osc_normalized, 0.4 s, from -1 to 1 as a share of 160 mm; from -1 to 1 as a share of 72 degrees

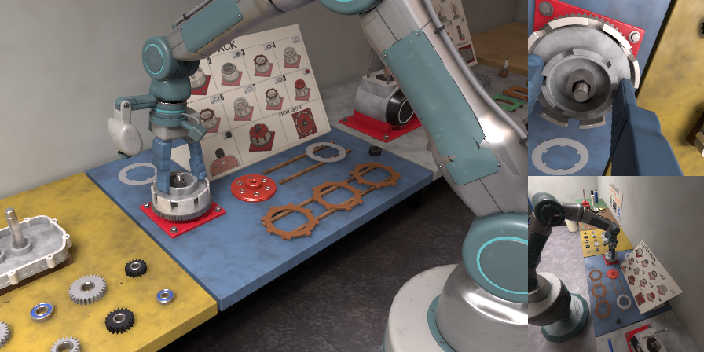R 620 152 80, 1 16 -99, 9 98 16, 67. Base. Camera -58 589 584, 59 -62 -52, -72 -69 1

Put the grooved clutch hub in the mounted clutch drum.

[-0.001, -0.002, -0.020, 0.000, 0.000, 0.000, -0.27, 0.000, 0.000, 0.000]
